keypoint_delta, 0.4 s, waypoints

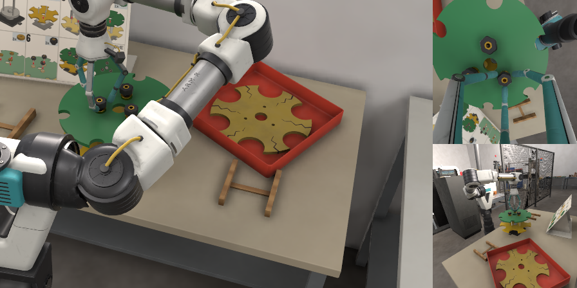R -226 941 1135, 0 100 0, -93 0 -37, 39, tips 0 -26 198, 22 13 199, -22 12 199. Base. Camera 1140, 5 68 73, 100 -7 0

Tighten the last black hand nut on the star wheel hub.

R500500500485500529515500473t500499500i502502501m498502501 B500500500
